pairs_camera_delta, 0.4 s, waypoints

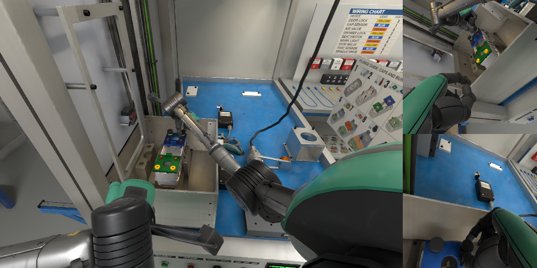R -78 -11 780, -16 73 66, 47 -53 70, 9, tips 16 30 124, 15 64 125, 6 43 74, -10 40 65, -21 39 59. L -134 171 376, -37 70 61, 4 67 -74, 0, tips 33 -78 95, 29 -110 121, 5 -40 64, -10 -37 59, -22 -38 54. Base. Head -36 36. Camera 1436, 2 -80 -60

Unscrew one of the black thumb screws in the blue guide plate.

R: position x=-1 y=+0 z=+1 rotation rx=-1.2 ry=-24.4 rz=-34.0 grip=-9 thumb thumb_x=+0 thumb_y=+15 thumb_z=-5 index index_x=+2 index_y=-16 index_z=-5 middle middle_x=+0 middle_y=+0 middle_z=-5 ring ring_x=+0 ring_y=+0 ring_z=-4 little little_x=+1 little_y=+0 little_z=-4 | L: position x=+0 y=+0 z=+0 rotation rx=+0.0 ry=+0.1 rz=+0.1 thumb thumb_x=+0 thumb_y=+0 thumb_z=+0 index index_x=+1 index_y=+1 index_z=+0 middle middle_x=+0 middle_y=+0 middle_z=+0 ring ring_x=+0 ring_y=+0 ring_z=+1 little little_x=+0 little_y=+0 little_z=+0 | base forward=+0 left=+0 turn_left=+0.0
